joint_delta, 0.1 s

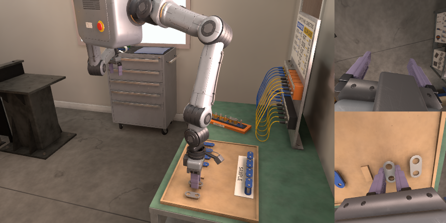R joints -18 83 -99 84 28 -1 -25, -114 -607 872, 0 0 -100, -90 -43 0, 26. L joints 2 5 35 103 10 -107 -44, 361 501 1008, 0 0 -100, 0 -100 0, 94. Torso joints 633. Base. Camera -777 -1092 1539, 66 63 -41, 68 -73 -2

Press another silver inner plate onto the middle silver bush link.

R495526498530508498494474 B500500500
